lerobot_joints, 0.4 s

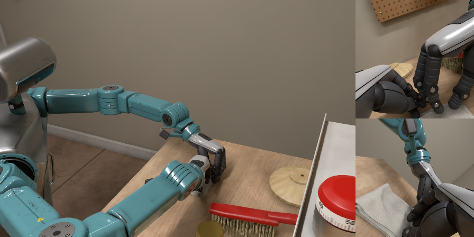R joints 133 70 -117 108 -62 28 156, 595 -242 26, 25 27 -93, 63 68 37, 11, tips 15 34 125, 21 60 125, 4 60 125. L joints 105 -8 -83 53 83 -36 30, 642 -225 17, -7 -49 -87, -77 57 -26, 0, tips 14 -56 121, 23 -48 125, 5 -40 121. Torso joints 133. Camera 330 -939 642, 25 84 -48, 95 -31 -5
{"right_j1.pos": 133.4, "right_j2.pos": 69.9, "right_j3.pos": -117.2, "right_j4.pos": 108.1, "right_j5.pos": -62.0, "right_j6.pos": 28.0, "right_j7.pos": 155.7, "right_grip.pos": 12, "right_thumb_x.pos": 15.0, "right_thumb_y.pos": 33.5, "right_thumb_z.pos": 124.7, "right_index_x.pos": 20.7, "right_index_y.pos": 59.7, "right_index_z.pos": 125.2, "right_middle_x.pos": 4.3, "right_middle_y.pos": 60.0, "right_middle_z.pos": 125.1, "left_j1.pos": 104.8, "left_j2.pos": -8.4, "left_j3.pos": -83.2, "left_j4.pos": 52.8, "left_j5.pos": 83.2, "left_j6.pos": -36.5, "left_j7.pos": 29.6, "left_grip.pos": 0, "left_thumb_x.pos": 13.6, "left_thumb_y.pos": -56.4, "left_thumb_z.pos": 120.8, "left_index_x.pos": 23.0, "left_index_y.pos": -48.3, "left_index_z.pos": 125.0, "left_middle_x.pos": 4.9, "left_middle_y.pos": -39.5, "left_middle_z.pos": 121.0, "t1.pos": 132.9}

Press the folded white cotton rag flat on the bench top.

{"right_j1.pos": 132.9, "right_j2.pos": 69.9, "right_j3.pos": -117.2, "right_j4.pos": 107.9, "right_j5.pos": -61.9, "right_j6.pos": 27.7, "right_j7.pos": 155.2, "right_grip.pos": 12, "right_thumb_x.pos": 15.0, "right_thumb_y.pos": 33.6, "right_thumb_z.pos": 124.7, "right_index_x.pos": 20.6, "right_index_y.pos": 60.0, "right_index_z.pos": 125.3, "right_middle_x.pos": 4.3, "right_middle_y.pos": 59.9, "right_middle_z.pos": 125.1, "left_j1.pos": 104.6, "left_j2.pos": -8.4, "left_j3.pos": -83.2, "left_j4.pos": 52.6, "left_j5.pos": 83.2, "left_j6.pos": -36.4, "left_j7.pos": 29.5, "left_grip.pos": 0, "left_thumb_x.pos": 16.2, "left_thumb_y.pos": -57.2, "left_thumb_z.pos": 120.8, "left_index_x.pos": 20.4, "left_index_y.pos": -39.7, "left_index_z.pos": 121.1, "left_middle_x.pos": 4.9, "left_middle_y.pos": -42.7, "left_middle_z.pos": 123.4, "t1.pos": 132.8}
